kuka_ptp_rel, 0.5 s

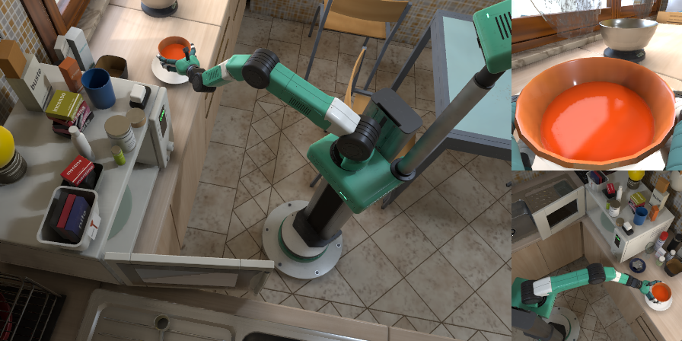R joints 64 70 71 44 -41 63, 312 -776 105, -4 -96 -29, -100 4 0, 126, tips 18 -72 145, 18 70 146, -18 64 148, -18 -64 148. Torso joints 905. Camera 833 315 1368, -34 -33 -88, -81 58 10

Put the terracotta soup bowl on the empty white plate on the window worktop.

PTP_REL {A1 0.39, A2 3.39, A3 -4.17, A4 0.11, A5 0.73, A6 -0.55}
GRIP(111.0)
